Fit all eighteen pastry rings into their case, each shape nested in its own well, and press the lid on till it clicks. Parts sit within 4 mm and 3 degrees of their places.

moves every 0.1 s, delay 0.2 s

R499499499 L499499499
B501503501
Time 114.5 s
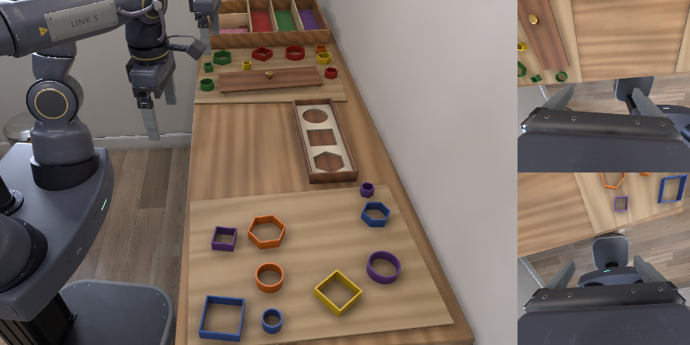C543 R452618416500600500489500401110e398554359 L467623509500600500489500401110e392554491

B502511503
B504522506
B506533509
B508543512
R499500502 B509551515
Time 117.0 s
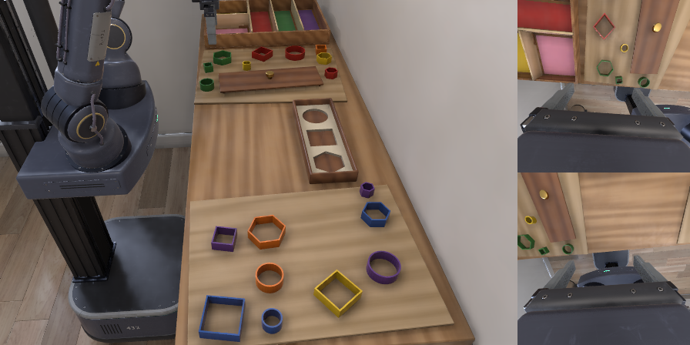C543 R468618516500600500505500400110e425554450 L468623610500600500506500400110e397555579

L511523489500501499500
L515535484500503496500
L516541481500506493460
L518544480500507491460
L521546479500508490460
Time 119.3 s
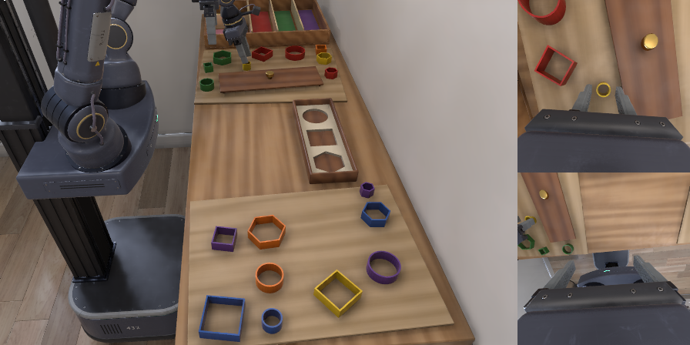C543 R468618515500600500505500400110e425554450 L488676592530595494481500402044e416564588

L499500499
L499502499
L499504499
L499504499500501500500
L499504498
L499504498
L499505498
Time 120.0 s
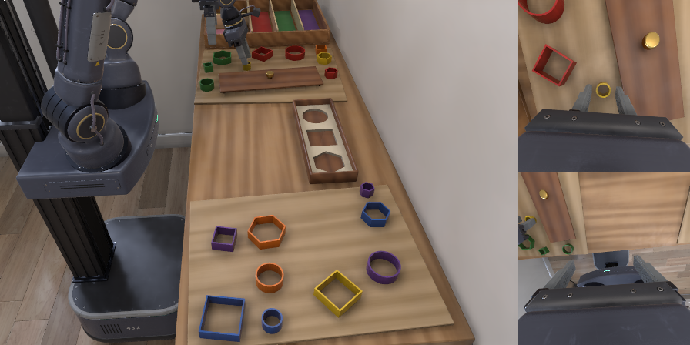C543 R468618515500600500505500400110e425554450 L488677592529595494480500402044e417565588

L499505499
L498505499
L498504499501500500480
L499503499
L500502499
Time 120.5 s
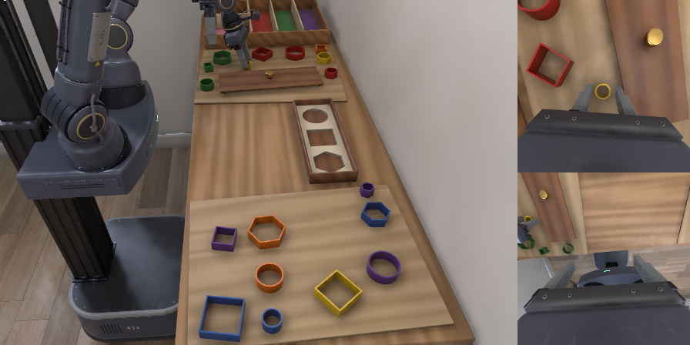C543 R468618515500600500505500400110e425554450 L488680591529595494480500402044e419566589

hold
L499500500
hold
hold
hold
hold
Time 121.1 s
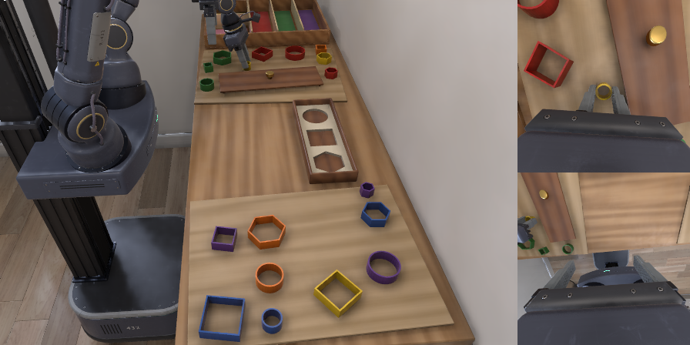C543 R468618515500600500505500400110e425554450 L488682591529595494480500402029e420566589

R508504491 L499490500
R518509483500501499500 L501480499
R529514473500503498500 L505472493
R535517467500505497500 L509471485
R539519463500505496500 L515477475
R541519463500505496460 L520486467
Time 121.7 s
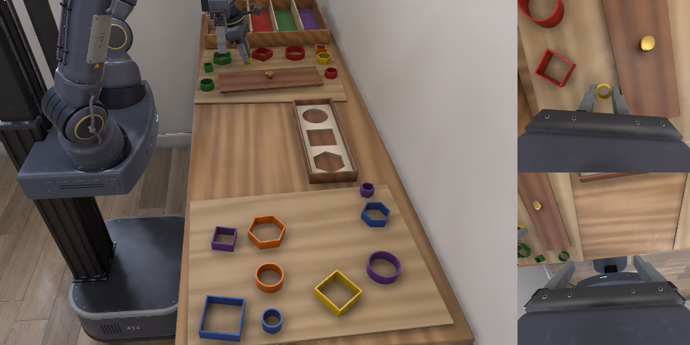C543 R477623508502600500503500400110e427554448 L489674590529595494480500402029e417564587

R543519462500505496460 L524494462
R542519463500505496460 L524498462
R539519464500505496500 L524499463
R538520465500505496460 L524497463
R539520464500505496464 L524498462
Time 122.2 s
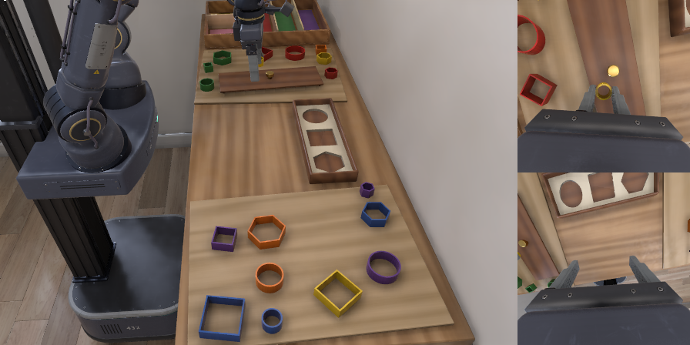C543 R499633489508600499494500400088e432557443 L501669573529596495480500402029e422562580

R539519463500505496500 L523500463
R540518462499506496500 L524500464
R541517462499506495500 L525500464
R540516464499505495500 L525498464
R541516463499505496500 L526497462
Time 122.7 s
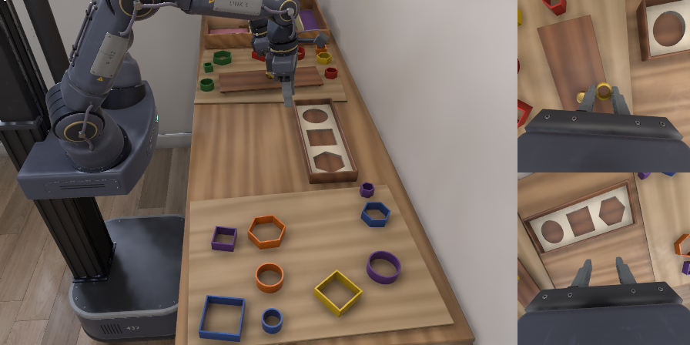C543 R520643470514599497484500401045e442562440 L514669554529596495480500402029e434565571

R539516466500505496500 L526498463
R537516466500505496500 L526501464
R539516463499505496500 L525501462
R540517463499505496500 L523501462
R541519465499505496500 L524501462
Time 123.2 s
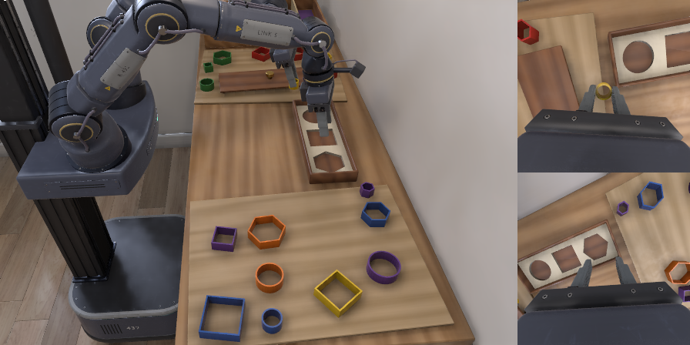C543 R541652451520598495475500403045e454573438 L528669534529596495480500402029e445571559

R538521469499505496500 L524503464
R535528471498505496500 L521505468
R529534475498505496500 L515507474
R518532483499504496500 L508508484
R509525491 L504509491
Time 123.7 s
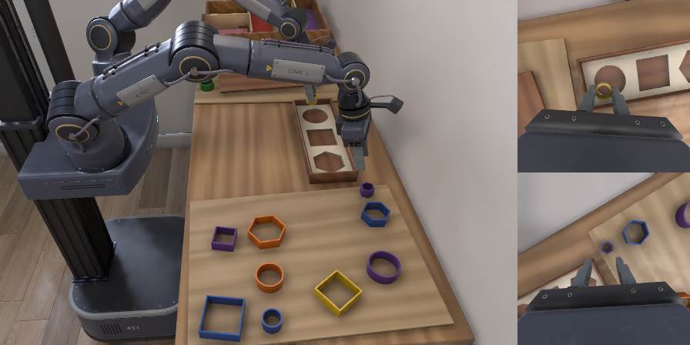C543 R561665433525596491466500406045e468592436 L540671516529596495480501402029e455580546

R502516496499502498500 L502508497
R500511500 L501506499
R499505501 L499504501
hold
hold
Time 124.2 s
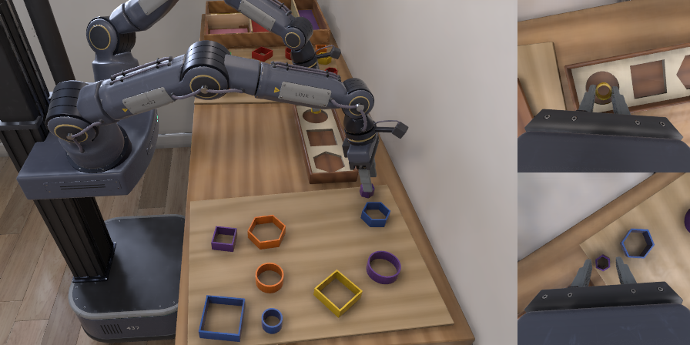C543 R565676429528595488462500407045e472601435 L542675512529595494480500402029e459585542

hold
L499499500
R498498501
R497498502 L499499501
hold
R498498501
hold
